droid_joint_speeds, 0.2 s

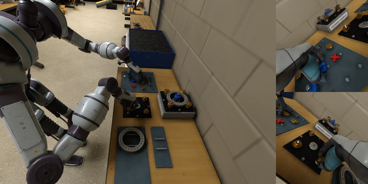R joints 48 39 -47 130 16 -89 50, 571 -98 861, 3 -3 -100, 99 13 3, 17, tips 22 38 153, 34 74 155, 9 76 154. L joints 35 50 -24 119 37 -68 25, 625 267 828, 0 0 -100, -97 26 0, 56, tips 21 -20 153, 34 -96 154, 9 -97 154. Torso joints 481. Base. Camera 548 -707 1554, 9 74 -66, 100 -5 8

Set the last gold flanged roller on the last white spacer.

[-0.04, -0.01, -0.03, -0.05, -0.06, 0.07, 0.00, 0.98, 0.000, 0.000, 0.000, 0.000, 0.000, 0.000, 0.000, 0.000, 0.000, 0.00, 0.00, 0.00, 0.00, 0.00, 0.00, 0.00, 0.53, 0.000, 0.000, 0.000, 0.000, 0.000, 0.000, 0.000, 0.000, 0.000, 0.000, 0.000, 0.000, 0.00]
